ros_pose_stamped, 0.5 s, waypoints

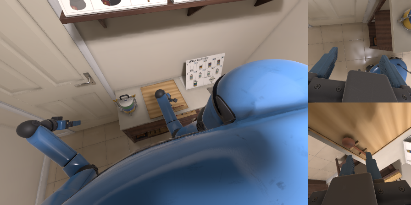R 423 -387 115, -7 -49 -87, 76 -59 27, 28. L 549 323 278, 38 -20 -90, -48 -88 0, 94. Base. Camera 88 -33 935, 43 -24 -87, -49 -87 0
right_pose: {position: {x: 0.4227, y: -0.3868, z: 0.1153}, orientation: {x: 0.880, y: 0.401, z: -0.135, w: 0.215}}
right_gripper: {position: 0.0284}
left_pose: {position: {x: 0.5487, y: 0.3228, z: 0.2781}, orientation: {x: 0.945, y: -0.241, z: 0.214, w: 0.054}}
left_gripper: {position: 0.0940}
base: {forward: 0.0000, left: 0.0000, turn_left: 0.000}

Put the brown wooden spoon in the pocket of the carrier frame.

right_pose: {position: {x: 0.3965, y: -0.4309, z: 0.0712}, orientation: {x: 0.739, y: 0.603, z: -0.232, w: 0.190}}
left_pose: {position: {x: 0.5486, y: 0.3228, z: 0.2781}, orientation: {x: 0.945, y: -0.241, z: 0.214, w: 0.054}}
base: {forward: 0.0001, left: -0.0002, turn_left: 0.000}
